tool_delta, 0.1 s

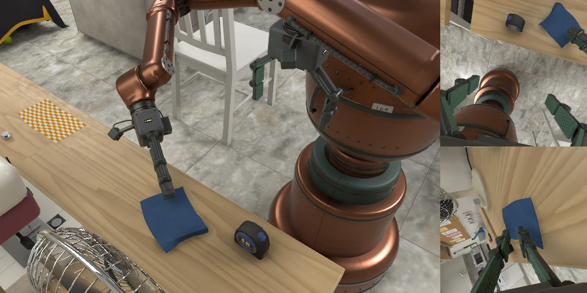R -127 670 539, 31 49 -81, -17 87 46, 19. L 134 482 584, 0 100 0, -80 0 61, 138. Camera 1466, -1 71 71, 100 1 0

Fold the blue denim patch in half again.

R500486508480499500507 L500500500500500500500
